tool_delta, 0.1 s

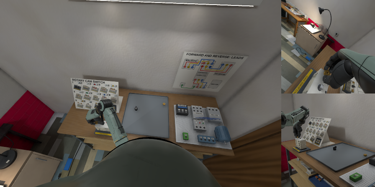R -341 842 369, 0 100 0, -100 0 6, 16, tips 20 39 148, 31 74 150, 8 76 149, -14 52 67. Base. Camera 952, 0 79 61, 100 0 0

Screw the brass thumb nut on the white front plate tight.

R500500500500500518485t501507498i499496499m500496498r500499500
